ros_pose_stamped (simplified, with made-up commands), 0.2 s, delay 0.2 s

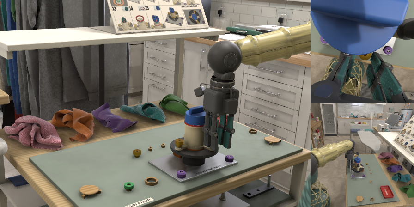R 538 -235 105, 0 0 -100, -29 -96 0, 32. Camera -42 660 533, 64 -71 -30, -73 -68 3
pose: {position: {x: 0.5376, y: -0.2349, z: 0.1054}, orientation: {x: 0.989, y: -0.147, z: 0.000, w: 0.002}}
gripper: {position: 0.0315}

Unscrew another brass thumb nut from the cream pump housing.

pose: {position: {x: 0.5389, y: -0.2330, z: 0.1055}, orientation: {x: 0.970, y: -0.242, z: -0.001, w: 0.001}}
gripper: {position: 0.0166}
